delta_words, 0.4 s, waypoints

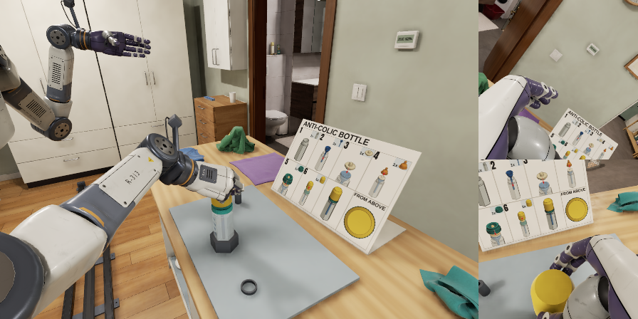R -55 327 563, 3 77 63, 100 1 -6, 47, tips 15 13 125, 24 75 125, 6 75 125, -10 42 56, -22 42 51. L -341 -19 900, 84 22 -49, -50 0 -86, 96, tips 15 12 123, 21 -106 124, 4 -106 125, -13 -107 122, -28 -104 102. Base. Camera 525, -1 40 91, 100 3 0

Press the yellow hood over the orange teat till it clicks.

R down 9 away 4 tipnear 8 close 15t502533492i498483496m500484495r500500501l500500500 L away 1 B500500500
